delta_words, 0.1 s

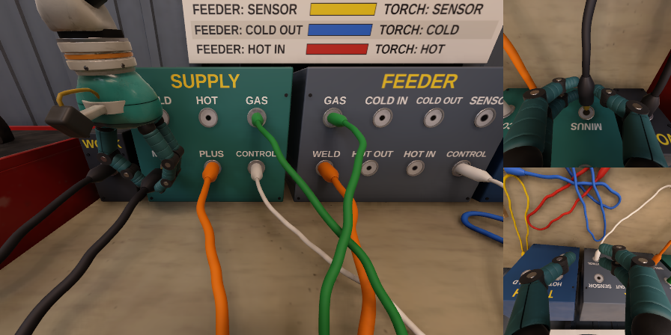R 440 -28 170, -4 98 21, -99 -1 -16, 34, tips 0 -26 146, 12 25 147, -12 25 146. L -153 127 257, 1 98 20, -100 0 6, 17, tips 0 16 144, 12 -19 145, -12 -18 147. Base. Head 0 23. Camera 210, 0 39 92, 100 0 0

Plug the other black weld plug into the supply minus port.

R right 0 open 1t500499500i500500500m500500500 L right 1 down 2 away 4 tipnear 1 close 15t500470483i500522491m500530485 B500500500
